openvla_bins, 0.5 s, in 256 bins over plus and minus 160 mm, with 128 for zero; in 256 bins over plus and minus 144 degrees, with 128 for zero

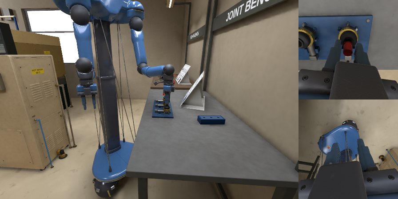R -328 39 761, 0 95 31, -94 11 -33, 38. L 130 15 986, -1 95 31, -28 30 -91, 30. Base. Camera 424, 0 -95 -31

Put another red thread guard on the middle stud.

128 128 128 128 128 128 103 129 98 121 128 128 128 82 128 128 128
